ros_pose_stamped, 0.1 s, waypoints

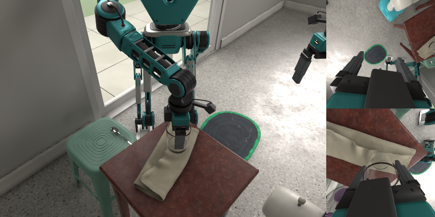R 531 0 576, 0 0 -100, -100 0 0, 81. L 507 384 775, 0 0 -100, 0 -100 0, 94. Camera 1019 -74 1146, -73 4 -68, 5 100 0
right_pose: {position: {x: 0.5312, y: 0.0004, z: 0.5760}, orientation: {x: 0.707, y: -0.708, z: -0.001, w: 0.003}}
right_gripper: {position: 0.0807}
left_pose: {position: {x: 0.5065, y: 0.3843, z: 0.7751}, orientation: {x: -1.000, y: -0.001, z: 0.000, w: 0.000}}
left_gripper: {position: 0.0940}

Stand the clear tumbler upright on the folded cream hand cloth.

right_pose: {position: {x: 0.5313, y: 0.0005, z: 0.5700}, orientation: {x: 0.709, y: -0.705, z: 0.000, w: 0.003}}
right_gripper: {position: 0.0708}
left_pose: {position: {x: 0.5065, y: 0.3845, z: 0.7748}, orientation: {x: -1.000, y: -0.001, z: 0.000, w: 0.000}}
